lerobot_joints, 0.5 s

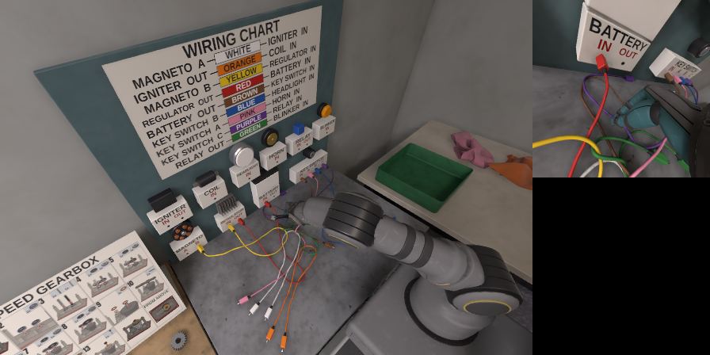R joints -40 59 -36 102 -161 2 -123, 570 34 19, 18 18 -97, 71 -70 0, 0, tips 14 37 105, 15 43 105, 5 37 61. Torso joints 595. Base. Camera 125 401 800, 60 -40 -69, -62 -78 -8
{"j1.pos": -39.6, "j2.pos": 58.6, "j3.pos": -35.5, "j4.pos": 101.7, "j5.pos": -160.9, "j6.pos": 1.6, "j7.pos": -122.9, "grip.pos": 0, "thumb_x.pos": 13.6, "thumb_y.pos": 36.5, "thumb_z.pos": 105.2, "index_x.pos": 14.6, "index_y.pos": 42.8, "index_z.pos": 105.4, "middle_x.pos": 5.4, "middle_y.pos": 37.1, "middle_z.pos": 61.3, "t1.pos": 595.3, "forward.pos": 0.0, "left.pos": 0.0, "turn_left.pos": 0.0}

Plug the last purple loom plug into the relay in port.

{"j1.pos": -37.9, "j2.pos": 46.0, "j3.pos": -46.0, "j4.pos": 103.6, "j5.pos": -147.6, "j6.pos": -10.6, "j7.pos": -143.4, "grip.pos": 0, "thumb_x.pos": 14.7, "thumb_y.pos": 52.2, "thumb_z.pos": 99.3, "index_x.pos": 17.6, "index_y.pos": 26.8, "index_z.pos": 98.4, "middle_x.pos": 5.4, "middle_y.pos": 37.1, "middle_z.pos": 55.5, "t1.pos": 596.1, "forward.pos": -0.1, "left.pos": 0.0, "turn_left.pos": 0.0}
